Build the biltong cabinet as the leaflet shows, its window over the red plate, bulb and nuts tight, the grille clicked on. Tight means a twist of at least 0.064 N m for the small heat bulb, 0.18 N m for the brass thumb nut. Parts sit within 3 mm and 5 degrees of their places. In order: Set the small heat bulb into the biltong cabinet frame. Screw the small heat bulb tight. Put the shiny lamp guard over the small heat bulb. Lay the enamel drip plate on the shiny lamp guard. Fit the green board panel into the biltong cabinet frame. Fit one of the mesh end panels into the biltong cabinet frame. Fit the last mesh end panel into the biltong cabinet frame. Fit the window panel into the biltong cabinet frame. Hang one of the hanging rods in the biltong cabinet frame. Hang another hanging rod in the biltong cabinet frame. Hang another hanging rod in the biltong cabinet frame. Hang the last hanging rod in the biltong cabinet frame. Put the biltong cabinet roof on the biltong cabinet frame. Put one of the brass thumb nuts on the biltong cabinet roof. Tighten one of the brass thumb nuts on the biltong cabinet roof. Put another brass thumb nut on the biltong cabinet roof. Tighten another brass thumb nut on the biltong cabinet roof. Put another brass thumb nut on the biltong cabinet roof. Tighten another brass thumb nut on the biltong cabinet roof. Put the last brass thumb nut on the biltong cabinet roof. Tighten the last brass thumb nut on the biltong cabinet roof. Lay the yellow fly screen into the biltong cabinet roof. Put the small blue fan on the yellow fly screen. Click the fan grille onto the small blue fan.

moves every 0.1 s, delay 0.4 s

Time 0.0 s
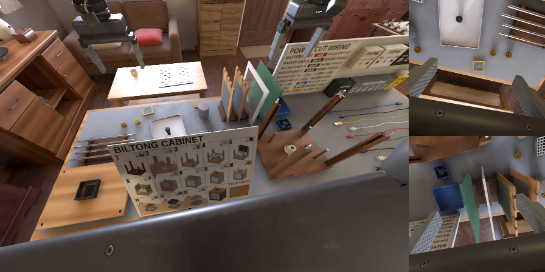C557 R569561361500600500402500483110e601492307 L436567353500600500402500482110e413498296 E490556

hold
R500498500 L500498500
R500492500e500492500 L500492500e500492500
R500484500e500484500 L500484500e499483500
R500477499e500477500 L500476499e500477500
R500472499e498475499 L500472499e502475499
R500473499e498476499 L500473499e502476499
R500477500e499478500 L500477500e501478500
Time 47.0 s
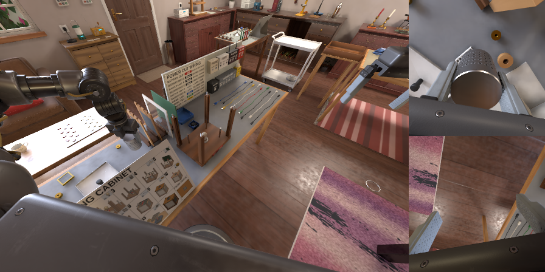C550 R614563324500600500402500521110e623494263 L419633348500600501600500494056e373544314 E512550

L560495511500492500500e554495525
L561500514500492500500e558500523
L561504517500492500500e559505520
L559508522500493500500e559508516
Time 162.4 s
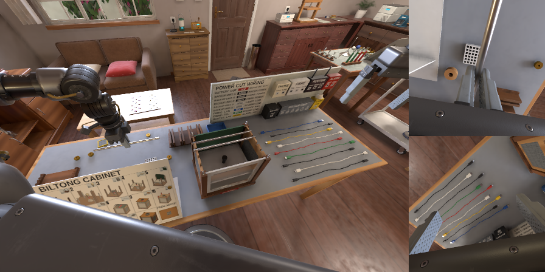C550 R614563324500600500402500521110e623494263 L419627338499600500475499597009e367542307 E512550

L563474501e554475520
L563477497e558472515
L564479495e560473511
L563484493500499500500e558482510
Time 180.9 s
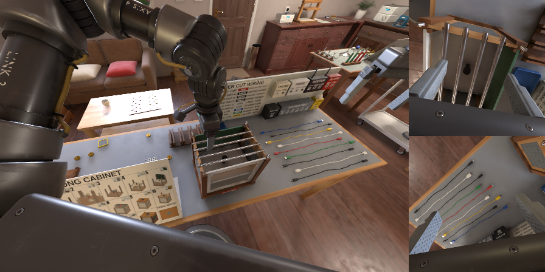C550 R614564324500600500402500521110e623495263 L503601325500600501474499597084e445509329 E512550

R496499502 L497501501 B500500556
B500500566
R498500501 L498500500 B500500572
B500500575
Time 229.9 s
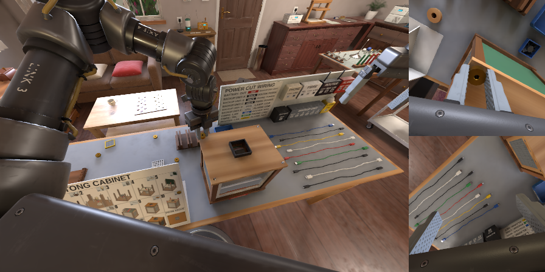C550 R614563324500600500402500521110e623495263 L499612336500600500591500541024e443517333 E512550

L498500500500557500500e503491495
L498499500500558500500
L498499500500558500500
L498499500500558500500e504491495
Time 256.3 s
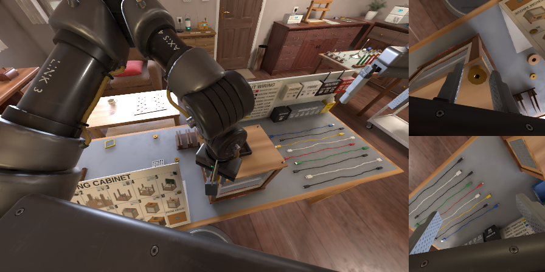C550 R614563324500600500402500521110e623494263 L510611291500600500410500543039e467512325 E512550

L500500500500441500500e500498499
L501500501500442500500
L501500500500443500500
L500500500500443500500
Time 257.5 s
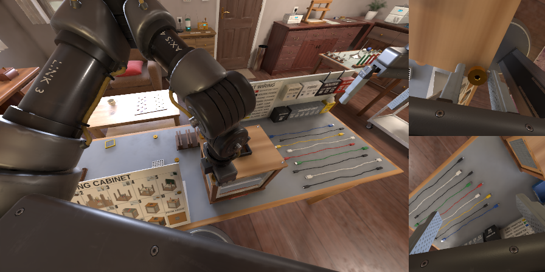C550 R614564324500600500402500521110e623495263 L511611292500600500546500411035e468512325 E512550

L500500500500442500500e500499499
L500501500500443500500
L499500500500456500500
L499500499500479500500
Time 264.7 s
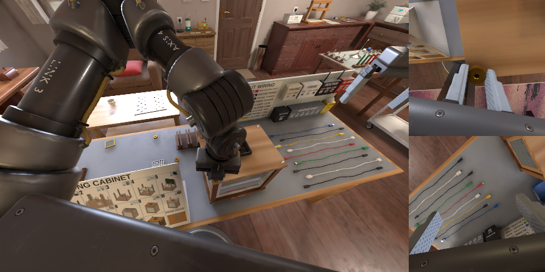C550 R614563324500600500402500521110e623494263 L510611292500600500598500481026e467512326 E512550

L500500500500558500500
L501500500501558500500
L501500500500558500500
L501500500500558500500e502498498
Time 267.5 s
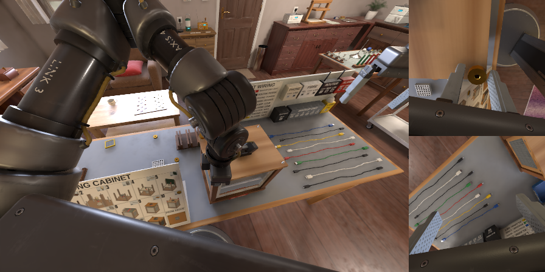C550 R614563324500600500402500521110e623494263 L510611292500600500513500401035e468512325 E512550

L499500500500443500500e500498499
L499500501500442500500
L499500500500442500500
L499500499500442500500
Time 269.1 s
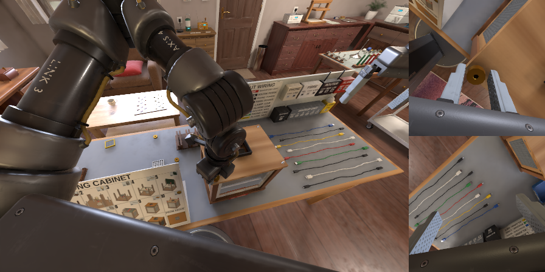C550 R614563324500600500402500521110e623494263 L510611292500600500573500568034e467512325 E512550

L500500500500558500500e501499498
L500500500500558500500
L500501500500558500500
L500500500500557500500
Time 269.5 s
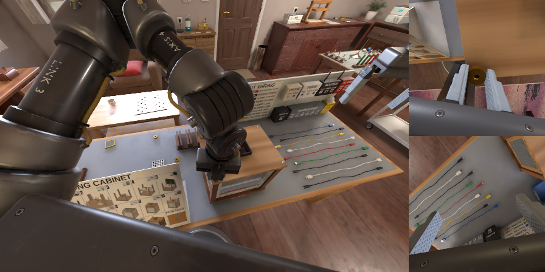C550 R614563324500600500402500521110e623495263 L510611292500600500598500481025e467513326 E512550

L500500500500557500500e501498498
L500500500500559500500
L499500500500558500500
L499500500500558500500
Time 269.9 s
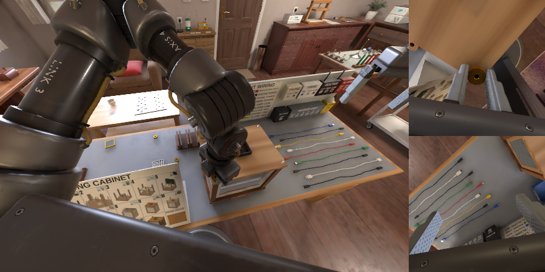C550 R614563324500600500402500521110e623494263 L510611292500600500552500414025e467512326 E512550

L499500501500558500500e500498500
L499500501500557500500
L499500501500557500500
L499500500500559500500e499500500
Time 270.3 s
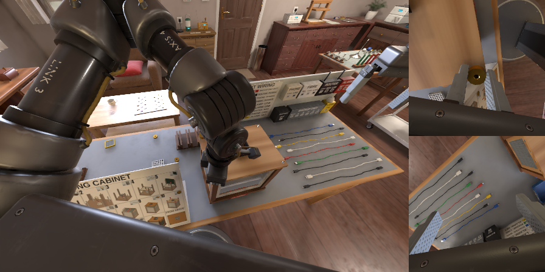C550 R614563324500600500402500521110e623494263 L510611292500600500470500404025e468512325 E512550

L499500500500558500500
L499500500500558500500
L499500500500558500500e500499500
L499501500500550500514
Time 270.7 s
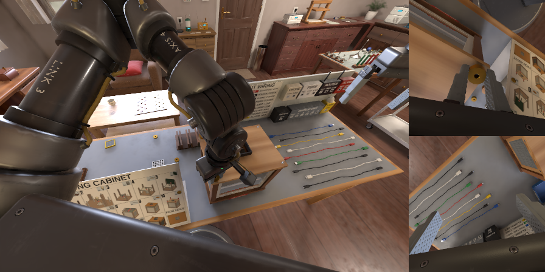C550 R614563324500600500402500521110e623495263 L510612292500600500410500457024e468512326 E512550

L499501500500511500511
L500500500500470500500
L501500500500447500500e501499498
L501500500500442500500
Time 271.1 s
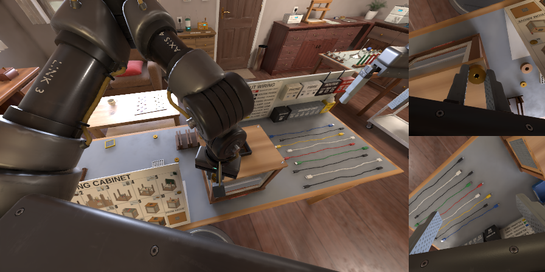C550 R614563324500600500402500521110e623495263 L510612292500600500407500538024e468512325 E512550

L501500500500442500500
L501500500500441500500e500499500
L500500500500442500500
L500500500500442500500
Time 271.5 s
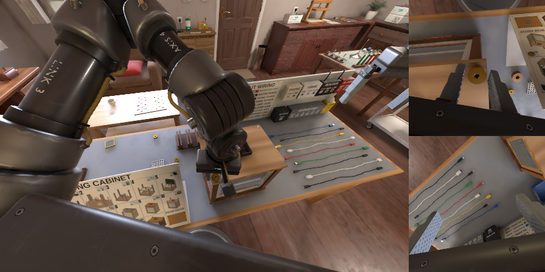C550 R614563324500600500402500521110e623494263 L510611292500600500400500498035e468512325 E512550

L500500500500443500500
L501500500500443500500e501498499
L500500500500442500500
L500499500501443500500
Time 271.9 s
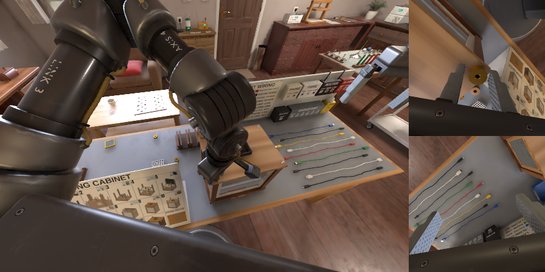C550 R614563324500600500402500521110e623494263 L510611292499600500436500423035e468512325 E512550

L500500500501442500500
L500500501500441500500e499499500
L499500501500442500500
L498500501500442500500
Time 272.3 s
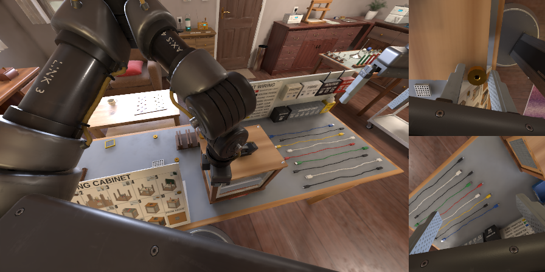C550 R614563324500600500402500521110e623494263 L510612292499600500513500401035e468512325 E512550

L499500500500442500500
L500500500501441500500e501498499
L500499500501441500500
L499499500500442500500
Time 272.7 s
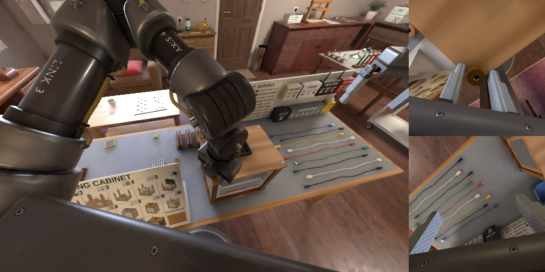C550 R614563324500600500402500521110e623494263 L510612292500600500582500443035e468512325 E512550

L499500500500442500500
L498500500500442500500e499498499
L499500499500443500500
L499500499500443500500
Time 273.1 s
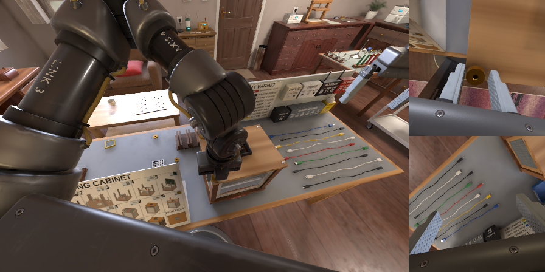C550 R614563324500600500402500521110e623494263 L510611292500600500597500524035e468512325 E512550

L500500499500443500500
L500500499500446500500e500498499
L500500500500465500500
L500500500500486500500
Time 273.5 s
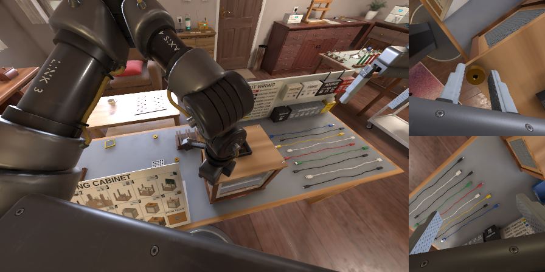C550 R614563324500600500402500521110e623494263 L510611292500600500547500588035e467512325 E512550

hold
hold
L500500500500524500478
L499500500500547500500
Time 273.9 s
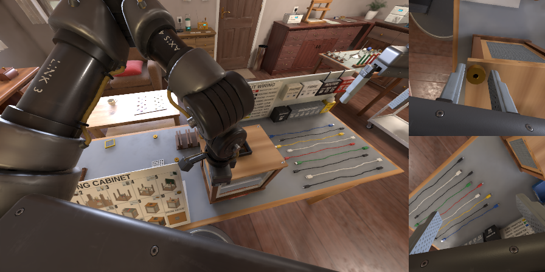C550 R614563324500600500402500521110e623494263 L510611292500600500488500599035e467512325 E512550

L499500501500558500500
L500500501500558500500e500499500
L500500502500557500500
L500500501500557500500
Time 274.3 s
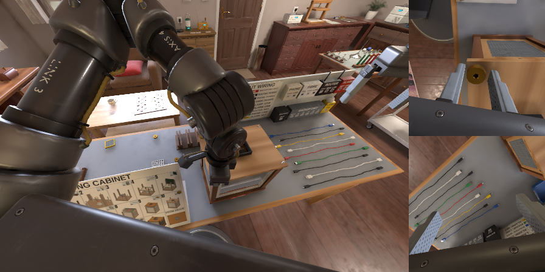C550 R614563324500600500402500521110e623494263 L510611292500600500509500600035e467512325 E512550

L500500501500557500500e499499500
L500500501500558500500
L500500501500558500500
L501500501500558500500
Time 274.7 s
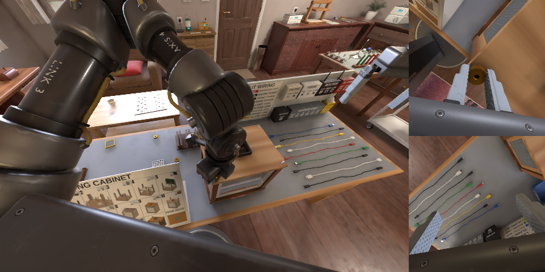C550 R614563324500600500402500521110e623494263 L510612292500600500580500560024e467513326 E512550

L501500501500558500500e501498499
L501500501500558500500
L501500501500558500500
L501500501500558500500
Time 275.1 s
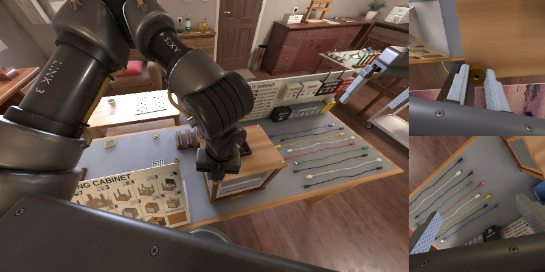C550 R614563324500600500402500521110e623494263 L510612293500600500598500481024e467513326 E512550

L501500501500557500500e501498498
L501500501500558500500
L501500501500558500500
L500500501500558500500
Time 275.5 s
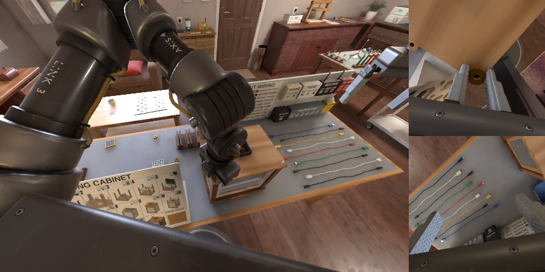C550 R614563324500600500402500521110e623495263 L510612292500600500552500415024e468513326 E512550

L500500500500558500500e501498499
L500500500500558500500
L500500500500559500500
L500500500500557500500
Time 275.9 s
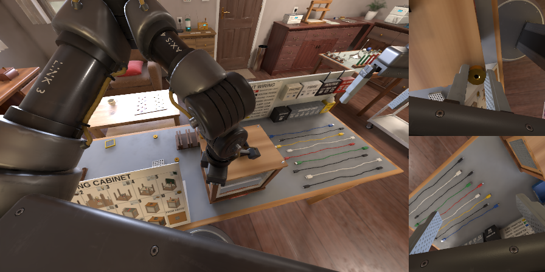C550 R614563324500600500402500521110e623494263 L511612292500600500471500404024e468513326 E512550

L500500500500557500500e500498499
L500500500500558500500
L500500500500559500500
L500500501500551500515
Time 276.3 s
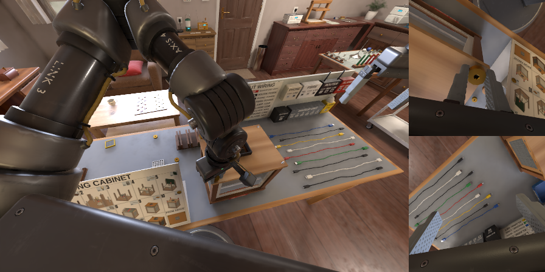C550 R614563324500600500402500521110e623495263 L510612292500600500409500458024e468513326 E512550

L500500500500512500511e500498499
L501500500500470500500
L501500500500448500500
L501500500500444500500
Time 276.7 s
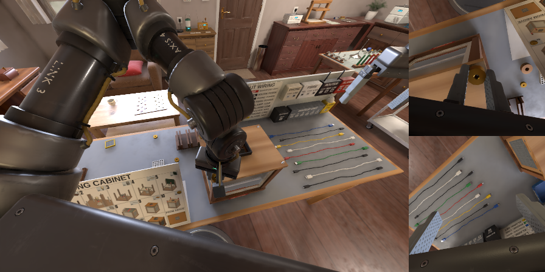C550 R614563324500600500402500521110e623495263 L510612292500600500408500538024e468513326 E512550

L500500500500444500500e500498499
L500500500500445500500
L500499501500444500500
L500500500500443500500
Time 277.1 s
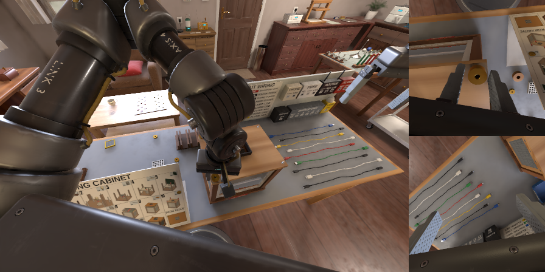C550 R614563324500600500402500521110e623494263 L510612292500600500400500499035e468513325 E512550

L500500501500444500500e500499500
L500500501500445500500
L500500501500443500500
L500500499500444500500
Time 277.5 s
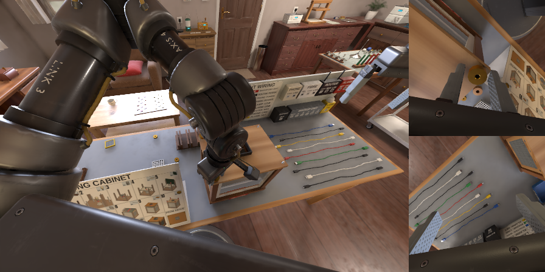C550 R614563324500600500402500521110e623494263 L510612292500600500432500426035e468512325 E512550

L500499500501443500500e501498498
L499500500501443500500
L499500501500445500500
L499500501500445500500e498499500
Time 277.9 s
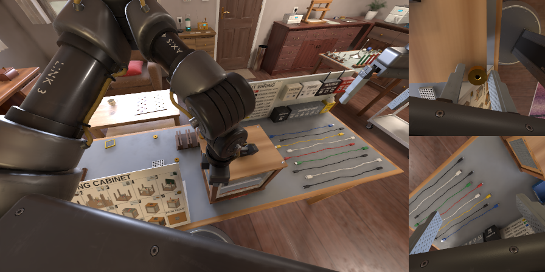C550 R614563324500600500402500521110e623495263 L510612292500600499506499400035e468513326 E512550

L499500501500444500500
L499500500500444500500
L499500499500445500500
L499500499500444500500e501498499
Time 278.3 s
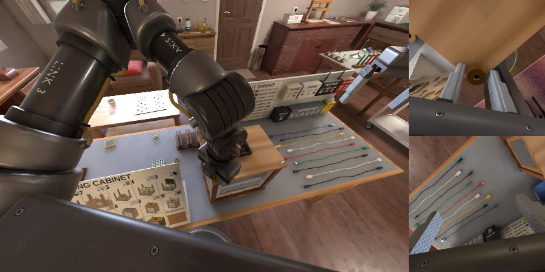C550 R614563324500600500402500521110e623494263 L510612293500600500577500436035e467513326 E512550

L499500500500444500500
L499500500500448500500
L500500499500466500500
hold
